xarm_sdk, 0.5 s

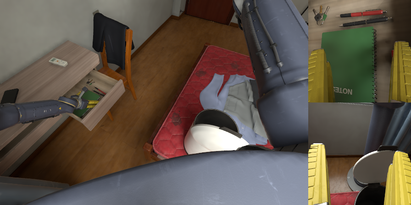R 183 -490 440, -60 76 -23, 79 62 -1, 110. L 740 273 43, 63 -26 -73, -60 -76 -25, 110. Camera 88 -18 848, 53 -14 -84, -26 -97 0
right.set_servo_cartesian([182.6, -490.5, 439.5, -178.6, -76.5, 126.8])
right.set_gripper_position(849)
left.set_servo_cartesian([739.7, 273.4, 42.6, -161.3, -39.2, -50.4])
left.set_gripper_position(849)

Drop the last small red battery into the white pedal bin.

right.set_servo_cartesian([182.8, -490.5, 439.5, -178.6, -76.5, 126.8])
left.set_servo_cartesian([732.4, 285.8, 40.8, -160.5, -37.9, -51.8])
left.set_gripper_position(848)
